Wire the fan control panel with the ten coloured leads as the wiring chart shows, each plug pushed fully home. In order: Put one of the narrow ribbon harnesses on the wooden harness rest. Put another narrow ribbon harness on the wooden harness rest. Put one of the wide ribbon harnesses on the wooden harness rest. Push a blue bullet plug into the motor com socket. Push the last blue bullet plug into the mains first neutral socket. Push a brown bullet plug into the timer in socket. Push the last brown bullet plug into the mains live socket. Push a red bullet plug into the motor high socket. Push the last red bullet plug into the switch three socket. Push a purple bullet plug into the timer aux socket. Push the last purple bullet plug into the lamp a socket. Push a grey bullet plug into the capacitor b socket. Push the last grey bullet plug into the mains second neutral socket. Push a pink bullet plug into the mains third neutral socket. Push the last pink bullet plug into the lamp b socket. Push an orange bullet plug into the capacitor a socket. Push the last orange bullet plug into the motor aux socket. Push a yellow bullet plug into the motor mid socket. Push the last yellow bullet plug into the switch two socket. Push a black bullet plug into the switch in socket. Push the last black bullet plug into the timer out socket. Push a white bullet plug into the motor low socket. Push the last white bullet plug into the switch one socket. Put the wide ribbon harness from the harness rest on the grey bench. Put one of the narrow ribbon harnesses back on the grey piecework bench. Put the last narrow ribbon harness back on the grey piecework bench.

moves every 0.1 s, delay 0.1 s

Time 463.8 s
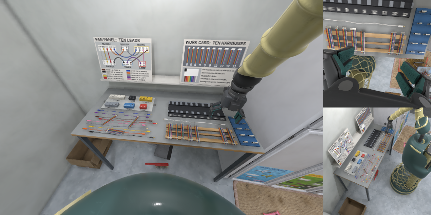C544 R580605340500600500594500466112e547458268 E519544

hold
B500500502
B500500506
B500500511
B500500517
B500500523
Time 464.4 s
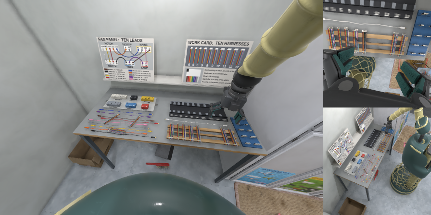C544 R580605340500600500594500466112e548458267 E519544

R499500500 B500500528
B500500533
R499500501 B500500539
B500500544
B500500548
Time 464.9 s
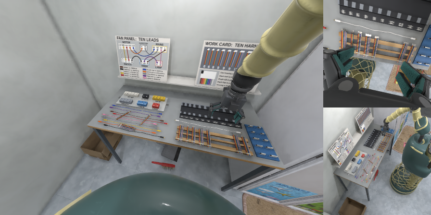C544 R580606340500600500594500466112e548458267 E519544

B500500552
B500500557
B500500562
R499500500 B500500566
B500500569
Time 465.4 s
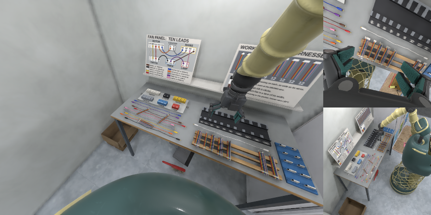C544 R580606340500600500594500466112e549458267 E519544

R499499500 B500500572
B500500575
B500500577
B500500579
B500500582
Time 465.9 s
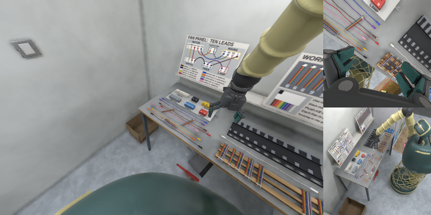C544 R580605340500600500594500466112e549458266 E519544

B500500583
R499500500 B500500584
B500500585
B500500585
B500500585
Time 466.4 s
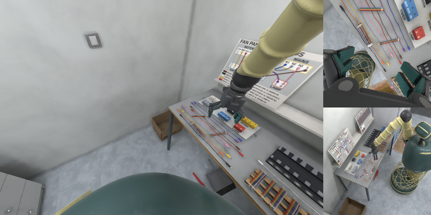C544 R579606340500600500594500466112e549458266 E519544

B500500585
B500500584
B500500583
B500500581
B500500579
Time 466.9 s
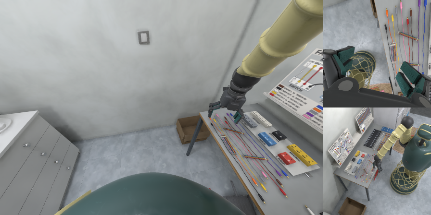C544 R579606340500600500594500466112e548458266 E519544

B500500577
B500500575
B500500571
B500500568
B500500565
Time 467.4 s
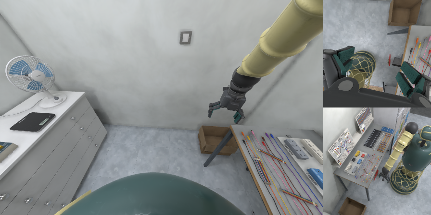C544 R579605340500600500594500466112e548458267 E519544

B500500561
R501500499 B500500556
B500500552
B500500547
B500500543
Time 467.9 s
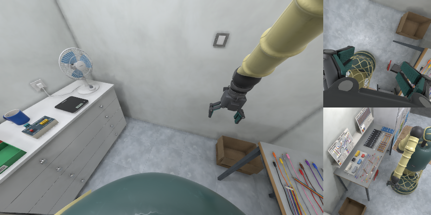C544 R580606340500600500594500466112e548458267 E519544

B500500538
B500500532
B500500527
B500500522
B500500516
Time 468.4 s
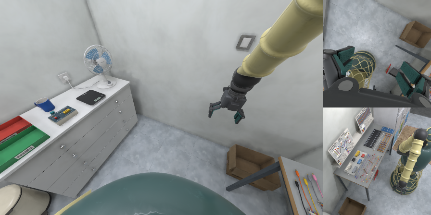C544 R580606340500600500594500466112e547458268 E519544

R501500499 B500500510
hold
B506500501
B517500500
B530500500
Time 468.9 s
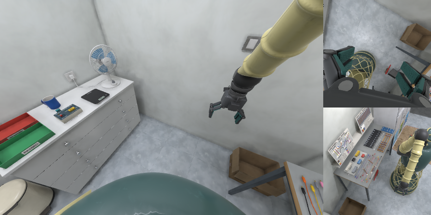C544 R580605340500600500594500466112e547458268 E519544

B543500500
B552500500
B557500500
B560500500
B559500500
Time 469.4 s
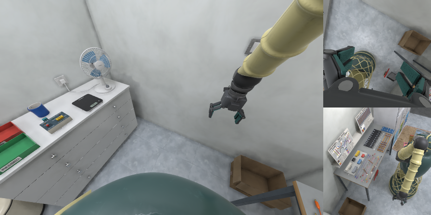C544 R580606340500600500594500466112e548458268 E519544

B554500500
B545500500
R499498498 B534500500
B521500500
B508500499
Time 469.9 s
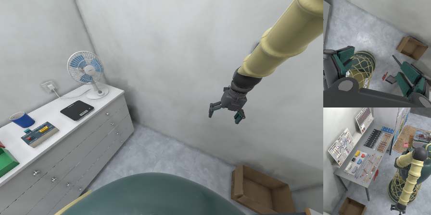C544 R580606340500600500594500466112e547457266 E519544

B501500495
B499500488
B499500480
B500500472
R501500499 B500500465
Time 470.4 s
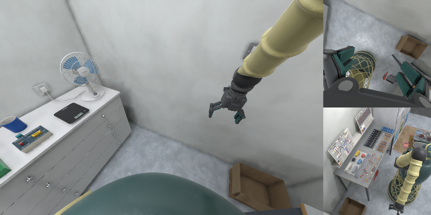C544 R580606340500600500594500466112e547457268 E519544

B499500459
B499500453
B500500446
B500500440
R501500500 B500500436
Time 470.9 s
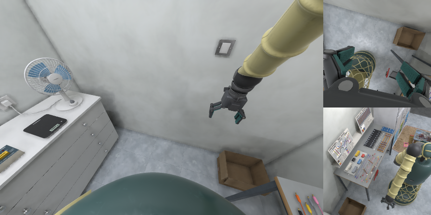C544 R580606340500600500594500466112e546457269 E519544

B500500432
B500500427
B500500423
B500500421
B500500420
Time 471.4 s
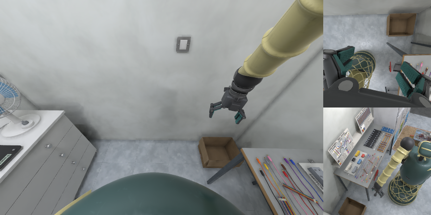C544 R581606340500600500594500466112e546457269 E519544

B500500418
B500500417
R500500499 B500500417
B500500417
B500500419
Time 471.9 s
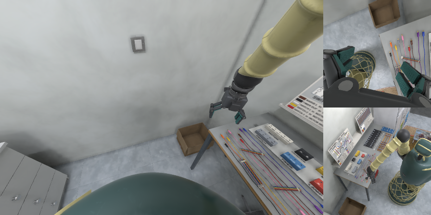C544 R581606340500600500594500466112e546457269 E519544

B500500421
B500500424
B500500427
B500500431
B500500435
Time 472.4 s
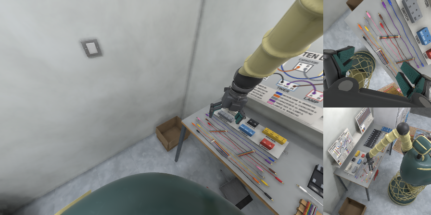C544 R581606340500600500594500466112e548457268 E519544

B500500440
R499499500 B500500446
B500500452
R499500501 B500500458
B500500465
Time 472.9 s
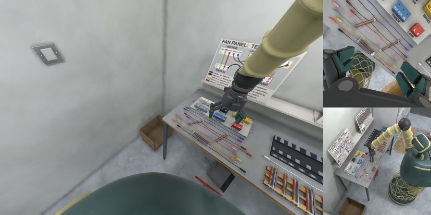C544 R580605340500600500594500466112e548457268 E519544

B500500472
B500500479
R499499500 B500500486
R498499501
hold
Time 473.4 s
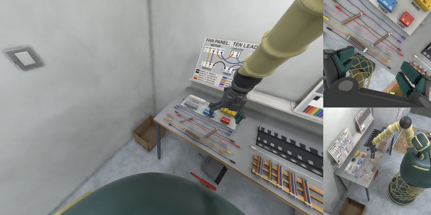C544 R580605340500600500594500466112e548457268 E519544

hold
hold
hold
E495499
E474497
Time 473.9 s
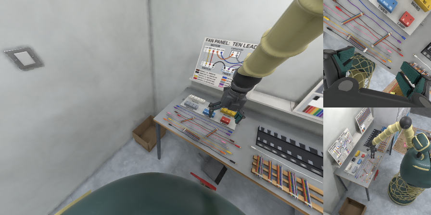C544 R580605340500600500594500467112e547458268 E519544

E442494
E410491
E391490
E391489
E410491
